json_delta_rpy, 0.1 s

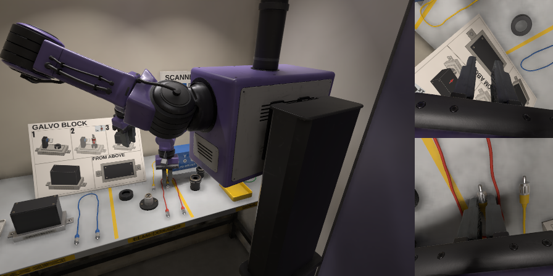R 436 97 22, -10 4 -99, 34 94 1, 12. L 496 229 222, 23 -8 -97, -51 84 -18, 25. Base. Camera -373 448 627, 76 -51 -41, -54 -84 5

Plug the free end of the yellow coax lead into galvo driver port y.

{"right": {"position": {"x": -0.4, "y": -0.2, "z": 16.4}, "grip": 0.00}, "left": {"grip": 0.38}}
